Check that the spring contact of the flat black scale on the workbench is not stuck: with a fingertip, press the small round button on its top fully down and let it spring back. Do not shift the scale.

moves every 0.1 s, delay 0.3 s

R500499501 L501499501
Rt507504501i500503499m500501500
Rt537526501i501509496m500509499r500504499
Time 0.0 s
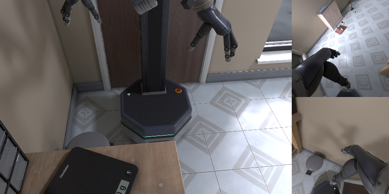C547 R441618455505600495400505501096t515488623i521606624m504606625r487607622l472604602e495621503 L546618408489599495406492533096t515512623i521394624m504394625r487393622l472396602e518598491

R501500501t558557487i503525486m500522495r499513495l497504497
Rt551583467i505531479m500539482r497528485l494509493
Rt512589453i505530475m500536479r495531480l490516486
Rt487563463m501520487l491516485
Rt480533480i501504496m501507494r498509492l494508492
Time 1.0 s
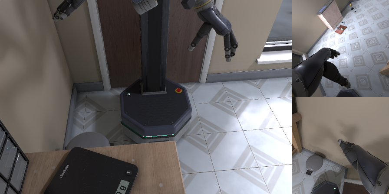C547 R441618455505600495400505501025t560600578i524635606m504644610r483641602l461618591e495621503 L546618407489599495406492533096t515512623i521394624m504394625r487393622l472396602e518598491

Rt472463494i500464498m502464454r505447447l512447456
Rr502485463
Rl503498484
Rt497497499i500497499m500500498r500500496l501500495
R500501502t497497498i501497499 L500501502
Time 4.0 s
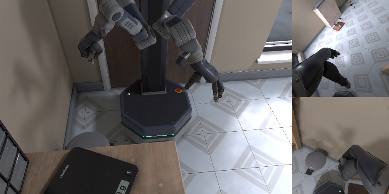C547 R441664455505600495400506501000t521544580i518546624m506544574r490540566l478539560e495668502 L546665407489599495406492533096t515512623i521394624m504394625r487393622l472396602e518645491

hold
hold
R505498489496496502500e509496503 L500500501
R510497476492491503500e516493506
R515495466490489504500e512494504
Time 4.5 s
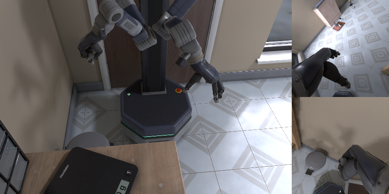C547 R441664455505600495400505501000t521544580i518546624m506544574r490540566l478539560e495668502 L546665408489599495406492533096t515512623i521394624m504394625r487393622l472396602e518645491

R517493459489489504500e505497500
R517493456489488504500e501498498
R517493455489488504500e496501497
R517493455488489504500e492504495
R517494456488489504500e490505495
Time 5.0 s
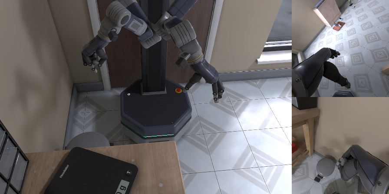C547 R448661435501598478402497480000t521544580i518546624m506544574r490540566l478539560e500665503 L546665408489599495406492533096t515512623i521394624m504394625r487393622l472396602e518645491

R517494456488488505500
R516494456488488505500
R516495456489488504500
R516495455489488504500
R516495455488488504500
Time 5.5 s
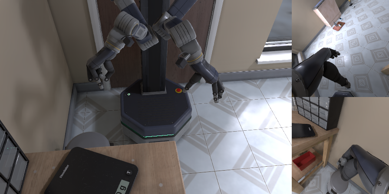C547 R458658408500591458409483461000t521544580i518546624m506544574r490540566l478539560e496666500 L546665408489599495406492533096t515512623i521394624m504394625r487393622l472396602e518645491

R517495455488488504500
R516495455488488504500
R516496455488488504500
R516497456488488504500
R516498455488489504500
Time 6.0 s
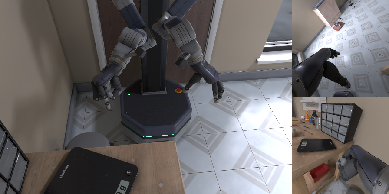C547 R467655382505581441422467447000t521544580i518546624m506544574r490540566l478539560e494664493 L546665408489599495406492533096t515512623i521394624m504394625r487393622l472396602e518645491

R515499455488489504500e494490480
R515500456488488504500
R513502460488488504500
R511503465489489504500
R508504474491491504500
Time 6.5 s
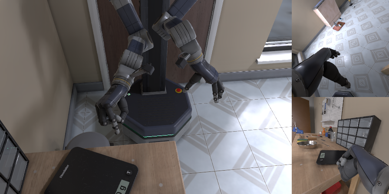C547 R476654356514568428438449440000t521544580i518546624m506544574r490540566l478539560e490660483 L546665408489599495406492533096t515512623i521394624m504394625r487393622l472396602e518645491

R506504482493493503500
R503502492496496501500
R500499499498498500500
hold
hold
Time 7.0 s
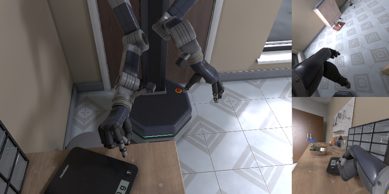C547 R481656342522558422450438440000t521544580i518546624m506544574r490540566l478539560e486655476 L546665407489599495406492533096t515512623i521394624m504394625r487393622l472396602e518645491

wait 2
R499498502
R499498503
hold
R500498502
hold
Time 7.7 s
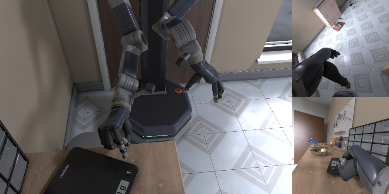C547 R481656342523558421450437440000t521544580i518546624m506544574r490540566l478539560e485656476 L546665408489599495406492533096t515512623i521394624m504394625r487393622l472396602e518645491

hold
R503505490504500501500
R507510479507500502500
R509511481507500502500
R507512489507500502500
R502510496
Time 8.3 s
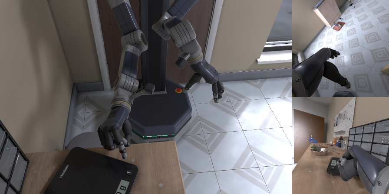C547 R482658338522562425451440437000t521544580i518546624m506544574r490540566l478539560e486649471 L546665408489599495406492533096t515512623i521394624m504394625r487393622l472396602e518645491

R500508501501500501500
R499507503
R499506503
hold
Ri499502501
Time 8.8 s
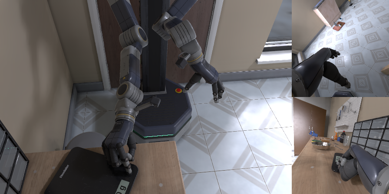C547 R484664334520567429452443433000t521544580i518546624m506544574r490540566l478539560e484645467 L546665408489599495406492533096t515512623i521394624m504394625r487393622l472396602e518645491

hold
hold
R499496501
R499487502e512492500
R500475504499500499500e518491502
R501466509497500499500e516496505
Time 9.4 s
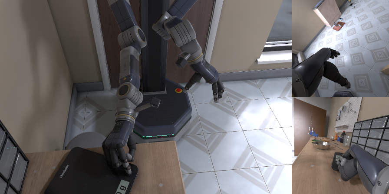C547 R484664335520567428453443433000t521544580i517548625m506544574r490540566l478539560e484645467 L546665408489599495406492533096t515512623i521394624m504394625r487393622l472396602e518645491

R499462516496500499500
R499462522496500500500
R500464527496500499500
R500466530496500499500i500499500
R501473528496500499500
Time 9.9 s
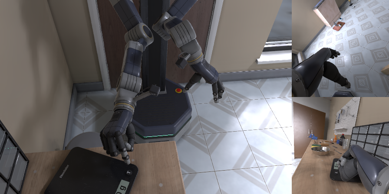C547 R483649339521564426451441436000t521544580i517548625m506544574r490540566l478539560e491647472 L546665408489599495406492533096t515512623i521394624m504394625r487393622l472396602e518645491

R501481523496500499500
R500490513
R500496504
hold
hold
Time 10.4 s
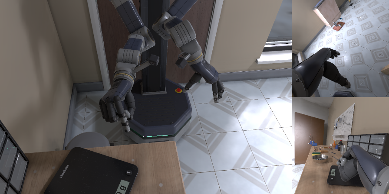C547 R484635352522558421450437440000t521544580i517547624m506544574r490540566l478539560e492655479 L546665408489599495406492533096t515512623i521394624m504394625r487393622l472396602e518645491

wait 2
Rt500501501i500503501
Rt499499516i499516504m500500510r500499504l500500501
Rt497484537i497536505m499512533r499499521l501498512
Rt495455542i501549501m498533547r498522548l499508537
Rt496450528i504544496m498554539r497558551l494539547
